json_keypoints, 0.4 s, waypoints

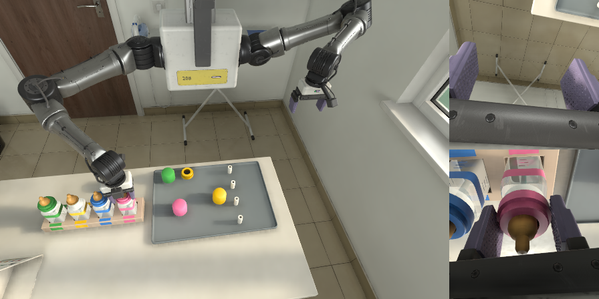R 502 -325 136, 0 0 -100, -13 99 0, 54. L 355 346 370, 0 0 -100, 0 -100 0, 94. Base. Camera 1008 -81 940, -64 14 -76, 15 99 5
{"right": {"points": [501.4, -325.3, 255.7, 506.5, -361.7, 135.6, 496.7, -288.4, 135.8]}, "left": {"points": [355.2, 346.5, 489.7, 355.4, 289.4, 369.7, 355.2, 403.4, 369.7]}, "base": [0.0, 0.0, 0.000]}

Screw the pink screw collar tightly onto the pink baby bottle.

{"right": {"points": [501.3, -325.2, 254.7, 495.5, -358.4, 134.6, 507.7, -291.6, 134.8]}, "left": {"points": [355.2, 346.4, 489.7, 355.4, 289.4, 369.7, 355.2, 403.4, 369.7]}}
